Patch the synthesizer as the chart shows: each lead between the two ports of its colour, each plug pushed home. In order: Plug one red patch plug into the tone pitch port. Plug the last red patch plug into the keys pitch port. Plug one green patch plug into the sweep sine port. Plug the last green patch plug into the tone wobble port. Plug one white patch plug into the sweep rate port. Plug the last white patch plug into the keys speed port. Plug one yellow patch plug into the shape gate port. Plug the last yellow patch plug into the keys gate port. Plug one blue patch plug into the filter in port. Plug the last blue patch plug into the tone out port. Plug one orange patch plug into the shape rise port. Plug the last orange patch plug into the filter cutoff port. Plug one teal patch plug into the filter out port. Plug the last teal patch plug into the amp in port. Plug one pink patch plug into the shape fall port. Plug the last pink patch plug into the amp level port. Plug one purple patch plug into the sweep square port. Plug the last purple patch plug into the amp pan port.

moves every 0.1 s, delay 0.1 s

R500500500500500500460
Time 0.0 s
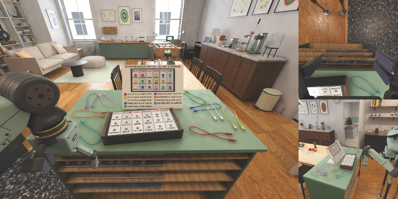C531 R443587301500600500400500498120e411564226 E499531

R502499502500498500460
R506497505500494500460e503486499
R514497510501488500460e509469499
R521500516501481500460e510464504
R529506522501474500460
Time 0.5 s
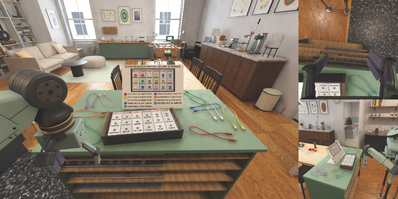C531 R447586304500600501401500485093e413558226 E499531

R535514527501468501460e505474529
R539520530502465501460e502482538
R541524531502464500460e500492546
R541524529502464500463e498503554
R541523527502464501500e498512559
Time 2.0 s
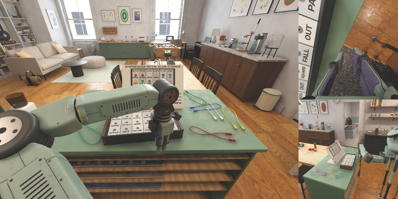C531 R512605334498600499552500414024e430550295 E499531

R544495505502464499500e529500531
R545496505501463499500e533503533
R546496507501464499500e535500530
R548496508501463499500e540501530
R547497509501463499500e541499526
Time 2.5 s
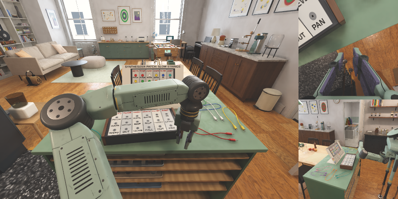C531 R537602337500600500594500465024e448549312 E499531

R547498510501463499500e543503525
R547499512500464500500e545499521
R548500512500464500500e547497517
R547500513500464499500e545504516
R547500513500463499500e545505513
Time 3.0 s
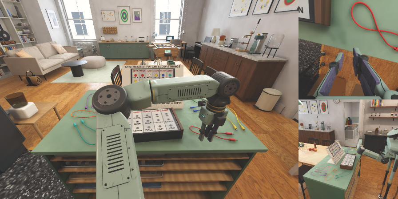C531 R562602343499600500595501532024e472549324 E499531

R547501513500463499500e546499508
R547501513500464499500
R547501514500463499500
R547502515500463498500
R543503513501466498500
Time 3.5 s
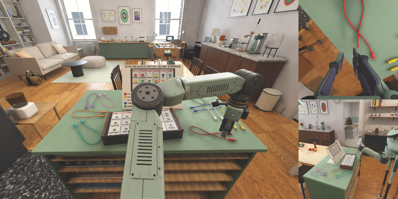C531 R588602350500600498554501584024e498549328 E499531

R538502512501470498500
R529501510501476498500
R520501507501483499500
R510501504501491499500
hold
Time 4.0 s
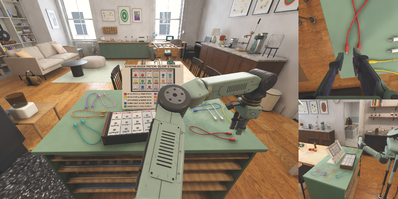C531 R604603354503600499513500599024e516550327 E499531

R500500501
R500500500500500500500
R500500500
hold
R498503500
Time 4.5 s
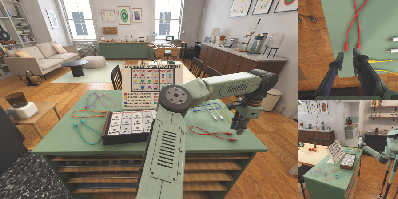C531 R604603355503600500512500599024e517550326 E499531

R495508499
R492514498500501500500
R490520498
R491520498499501500500
R493515499
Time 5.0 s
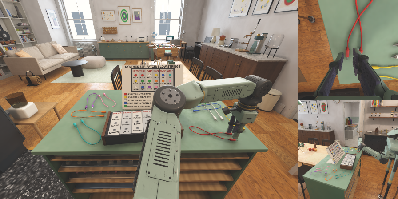C531 R601610354503600500513500599024e513551328 E499531

R497507499500501500500
R499502500
hold
hold
R500501500
R500502500
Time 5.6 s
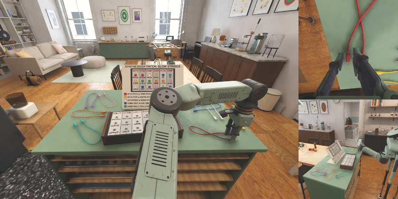C531 R599613354503600499514500599024e511553329 E499531

R500504500
R500505500
R500505500
R500504500
R500504500
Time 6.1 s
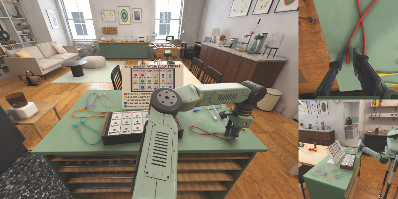C531 R599615354503600499514500599024e511554329 E499531

R500505500
R500505500
R500504500
R500504500
R500500500
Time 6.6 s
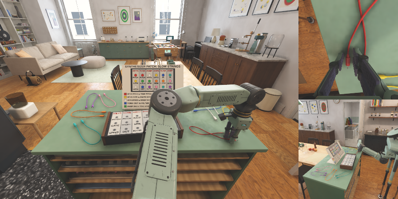C531 R599617354503600499514500599023e511555329 E499531

hold
hold
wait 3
R500500500500500500476
hold
hold
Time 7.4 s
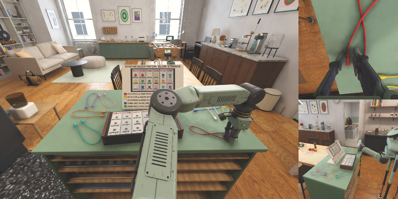C531 R599617354503600499514500599023e510555329 E499531

hold
hold
hold
hold
hold
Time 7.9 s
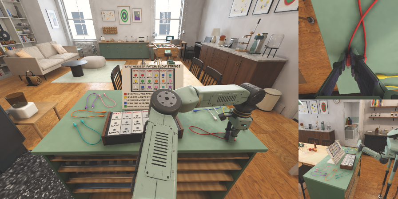C531 R599617354503600499514500599011e510555329 E499531

R500499500
R498494501500501500500
R495487502500503500500
R487479506500507500500
R478474511500511501500
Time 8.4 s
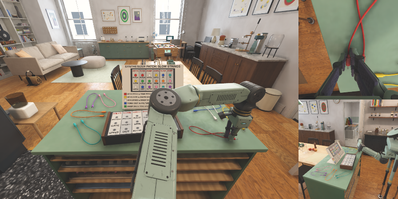C531 R598614354503600499516500599010e510553329 E499531

R466473518500517501500
R457475522500523502500
R449480525501528502500
R446486525502530503500
R445488524503530504500
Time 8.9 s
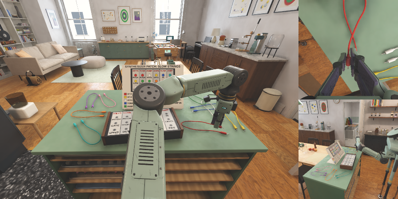C531 R579601364501600500549500587010e496549328 E499531

R443488523504531505500
R441487521505531505500
R441486519507530505500
R442486517510529506500
R442487515513529506500e448504481
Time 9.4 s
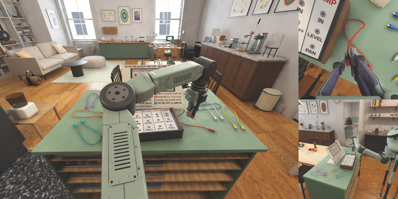C531 R549595376496599510588499548010e475546324 E499531

R441490515516527505500e441516479
R439492517519526503500e436519471
R440492516522524502500
R441490514523522500500
R440488511524521498500
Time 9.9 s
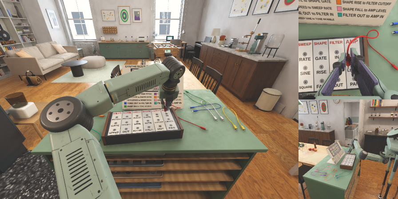C531 R517589385501591542600499500010e443552310 E499531

R440486509525520496500
R442488506524518494500
R443492504523517493500
R448502501520515493500
R456512498517512493500
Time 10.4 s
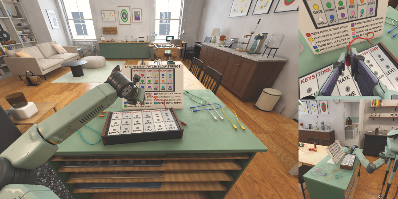C531 R486583389527564572594499465010e415576280 E499531

R470519496512508495500
R480522496507505497500
R490519496503503498500
R494514497
R498507499
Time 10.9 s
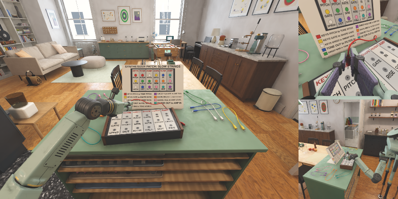C531 R471591387543546578588500452010e412601264 E499531

R500502500
hold
hold
R498502495
R496504491
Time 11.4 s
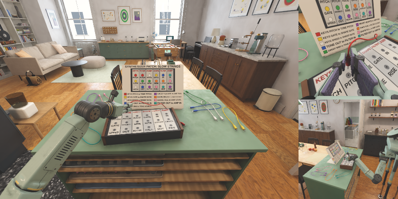C531 R470593387543546578588500452010e412603263 E499531

R496505492
R498505495
R499505498
R499506499
R499506500
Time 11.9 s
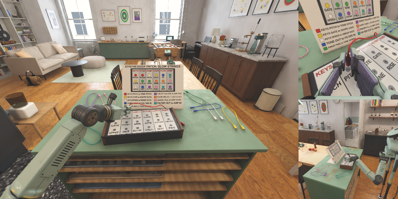C531 R469595384543546578588500452010e412605260 E499531

R500506499
R499504497
R497504495
R496504494
R496504493
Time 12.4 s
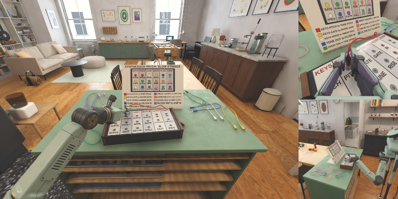C531 R468597383543544579588500452010e412607258 E499531

R496505493
R496506495
R497507497
R499508499496500501500
R500508501492500504500
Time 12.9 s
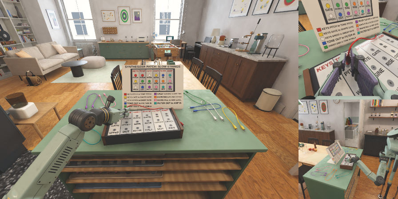C530 R467596381543544579588500452011e412608256 E499531

R500507501487500507500
R500507501484500508500
R500505501485500508500
R499501500490500505500
hold
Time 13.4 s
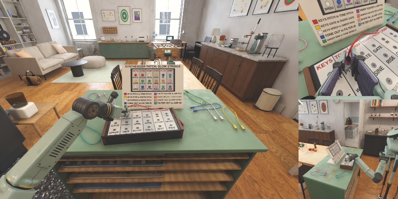C531 R468597382539561569587500451011e410595263 E499531

hold
hold
R499504499
R499507498
R499510498
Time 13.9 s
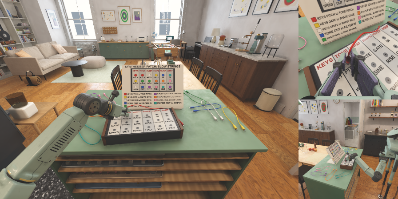C531 R468597382538563567587499451010e410593264 E499531

R499511499
R499510500498500501500
hold
R500504500
R500500500
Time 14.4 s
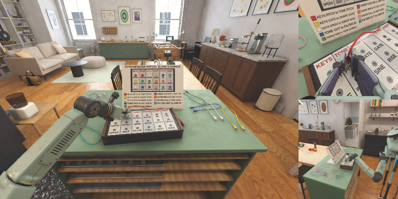C530 R467599382538563568587500451010e410594264 E499531

R500499499
hold
hold
R500500500500500500500
hold
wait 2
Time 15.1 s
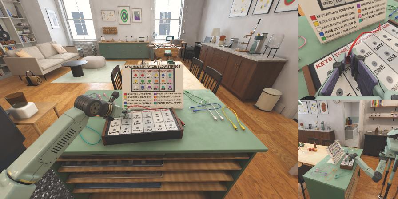C531 R468599382537564567587500452010e410593264 E499531

R500500500500500500514
R500500500500500500513
hold
hold
hold
hold
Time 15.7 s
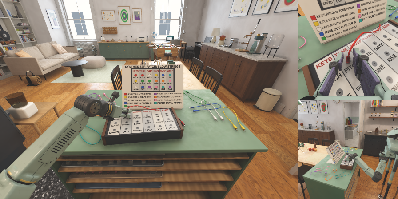C531 R468599382537564567587500452024e410593264 E499531

R499498499
R498495496
R495488491499500501500
R492479486497500502500
R492469483496499502500
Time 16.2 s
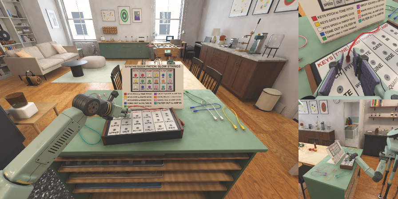C531 R467596380537564567587500452024e410592263 E499531

R493458482495499503500
R500453486494498503500
R511452496496496501500
R523456507500494500500
R535465517503493499500
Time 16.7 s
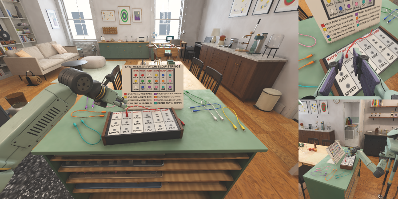C530 R466575373532571563589500455024e410574263 E499531

R544471524505492498500
R550481525506491498500
R555489523504491498500
R557495519501492500500
R560500515497493501500e534474545
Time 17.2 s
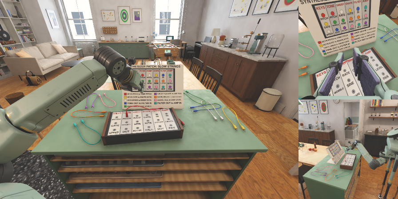C531 R489561384524566571595500469024e418556278 E499531

R559503509492492502500e540486554
R560505504487491502500e550497564
R560507500482490503500e560496562
R558511497478488503500e568487551
R554515494475485502500
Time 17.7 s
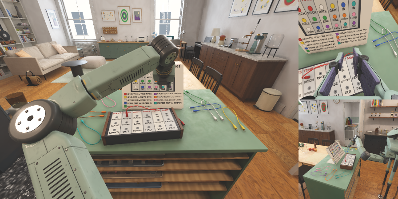C531 R521563388511579560599499484024e443548307 E499531

R546521492474482501500
R537528492473480499500
R529533493474479497500
R521534494478480496500e533514516
R513530495482483496500
